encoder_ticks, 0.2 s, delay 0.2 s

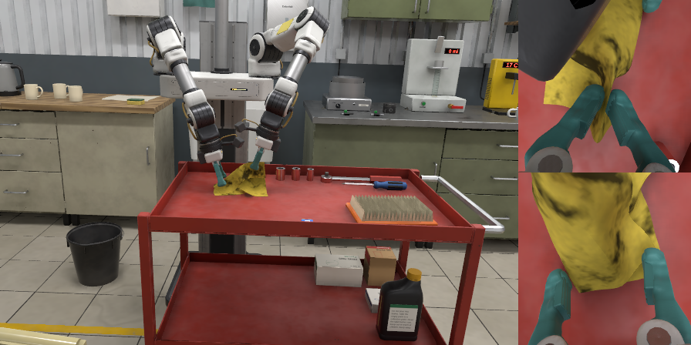R joints -6 76 25 73 -14 31 -71, 496 62 860, -2 29 -96, 100 9 0, 62. L joints 38 68 40 95 -34 34 -78, 483 161 901, 0 -32 -95, -100 0 -1, 2. Torso joints 783. Camera 1720 195 1252, -96 -2 -29, -3 100 3
1978,2908,2330,2879,1890,2400,1237,62,2479,2825,2499,3128,1656,2434,1155,2,783

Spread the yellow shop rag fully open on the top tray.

1978,2909,2330,2878,1890,2400,1237,62,2480,2798,2511,3144,1666,2445,1165,0,783
